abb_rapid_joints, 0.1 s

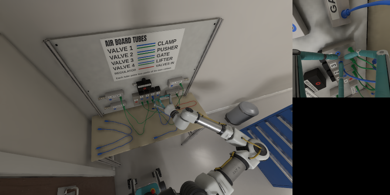R joints 118 81 -100 127 -146 37 111, 694 -263 164, 95 21 -22, -31 67 -67, 21, tips 0 -17 168, 15 8 167, -15 8 168. Torso joints 204. Base. Head -16 53. Camera 217 -30 865, 57 -17 -80, -28 -96 0
MoveAbsJ [118.4,81.1,-99.9,127.2,-146.2,37.4,111.2], vmax, fine, tool0;
g_MoveTo 21.2;
Set_thumb [0.0,-17.1,167.7];
Set_index [14.7,8.4,167.3];
Set_middle [-14.8,8.4,167.5];
Set_torso [204.0];
Set_base [0.0,0.0,0.0];
Set_head [-16.5,53.3];

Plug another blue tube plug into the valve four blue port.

MoveAbsJ [118.5,83.0,-99.4,129.6,-145.8,38.1,110.8], vmax, fine, tool0;
g_MoveTo 23.6;
Set_thumb [0.0,-17.2,167.8];
Set_index [15.7,9.4,167.3];
Set_middle [-15.8,9.4,167.5];
Set_base [0.0,-0.1,0.0];
Set_head [-16.5,53.4];
